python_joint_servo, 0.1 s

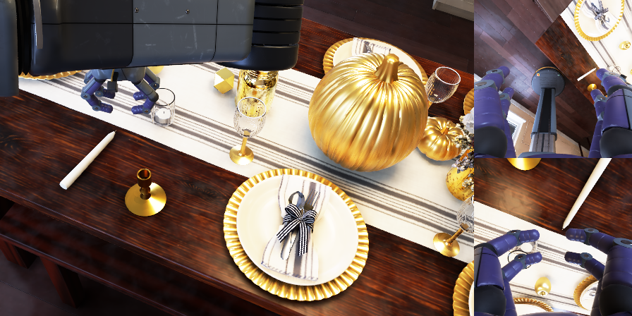R joints 1 78 -30 92 -105 62 120, 457 -484 112, 0 0 -100, 37 93 0, 40, tips 22 -30 156, 22 29 156, -22 29 156, -22 -29 156. L joints 93 14 -72 70 -94 109 -34, 613 -67 569, 0 0 -100, 0 -100 0, 151, tips 22 88 176, 22 -88 176, -22 -88 176, -22 88 176. Torso joints 825. Camera -281 -338 900, 52 -34 -79, -40 -91 12
right.servo_j([0.009, 1.360, -0.525, 1.599, -1.832, 1.077, 2.100])
right.gripper.move(0.040)
right.move_thumb(0.022, -0.030, 0.156)
right.move_index(0.022, 0.029, 0.156)
right.move_middle(-0.022, 0.029, 0.156)
right.move_ring(-0.022, -0.029, 0.156)
left.servo_j([1.616, 0.236, -1.251, 1.219, -1.645, 1.897, -0.593])
left.gripper.move(0.151)
left.move_thumb(0.022, 0.088, 0.176)
left.move_index(0.022, -0.088, 0.176)
left.move_middle(-0.022, -0.088, 0.176)
left.move_ring(-0.022, 0.088, 0.176)
torso.move(0.825)

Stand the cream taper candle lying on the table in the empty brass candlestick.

right.servo_j([-0.019, 1.361, -0.539, 1.706, -1.891, 1.068, 2.384])
right.move_index(0.022, 0.030, 0.156)
right.move_middle(-0.022, 0.030, 0.155)
right.move_ring(-0.022, -0.030, 0.156)
left.servo_j([1.616, 0.237, -1.251, 1.220, -1.645, 1.896, -0.593])
